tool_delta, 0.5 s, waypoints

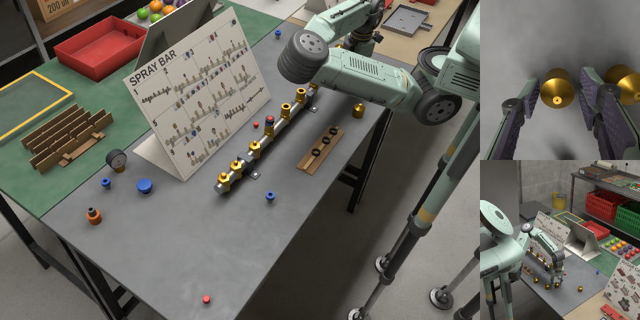R 363 803 1080, 0 100 0, 42 0 -91, 45. Base. Camera 830, 0 75 67, 100 0 0

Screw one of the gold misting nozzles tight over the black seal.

R500500500500500500479 B500500500
